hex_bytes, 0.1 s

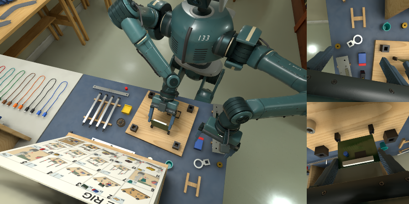R -13 699 306, -27 77 -59, 91 0 -41, 89. L 178 623 173, -15 97 -21, -83 -1 56, 108. Base. Camera 805, -5 86 51, 100 6 0

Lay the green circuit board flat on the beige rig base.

8127FE811800800800482800800800800800800055800800800
